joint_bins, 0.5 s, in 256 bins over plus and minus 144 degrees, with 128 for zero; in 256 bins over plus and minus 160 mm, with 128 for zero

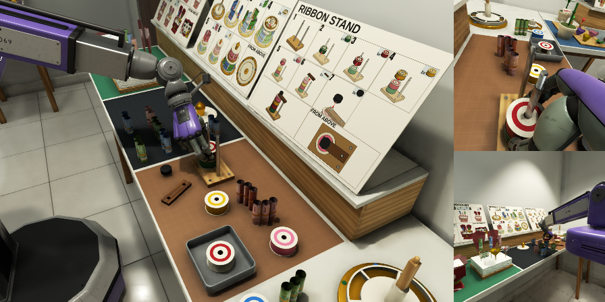R joints 16 72 105 -46 -59 121, 645 -291 62, 40 -13 -91, -32 -95 0, 53, tips 15 12 122, 24 80 123, 6 80 124, -8 30 71, -18 31 63. Torso joints 715. Base. Camera 444 -988 616, 27 74 -61, 94 -35 0

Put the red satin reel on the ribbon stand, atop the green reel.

128 129 125 128 127 127 163 128 124 128 128 133 128 128 133 128 128 128 129 128 127 127 128 128 128 128
